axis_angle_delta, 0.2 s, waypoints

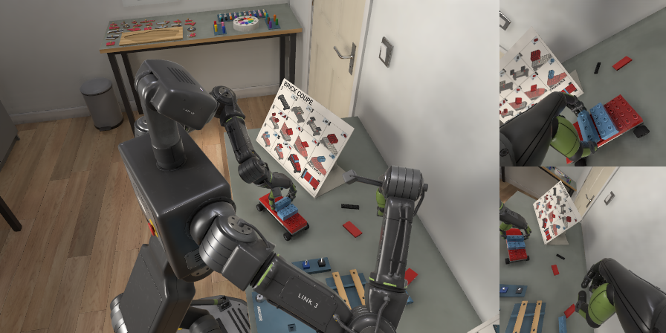R 441 -272 325, 0 0 -100, 77 64 0, 0, tips 17 37 106, 18 57 108, 6 43 74, -10 40 66, -22 39 60. L 374 61 88, 0 -1 -100, -100 -6 0, 57, tips 16 -9 124, 24 -81 125, 6 -81 126, -10 -43 56, -22 -41 51. Base. Camera -133 -657 1061, 35 65 -68, 85 -52 -5

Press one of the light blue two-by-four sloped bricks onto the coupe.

right position: 0.0 0.0 0.0; rotation: -0.72 -0.67 0.18 0.1; gripper: 0.0; thumb: 0.0 -0.1 0.1; index: 0.0 0.0 0.0; middle: 0.0 0.0 0.0; ring: 0.0 0.0 0.0; little: 0.1 0.0 0.0
left position: -0.1 -0.4 0.0; rotation: 0.05 0.06 -1.00 1.0; gripper: 4.2; thumb: 0.4 -4.8 -1.5; index: -0.2 2.5 -0.6; middle: -0.1 2.4 -0.7; ring: 0.0 0.1 0.0; little: 0.1 0.1 0.1
base: 0.0 0.0 0.0
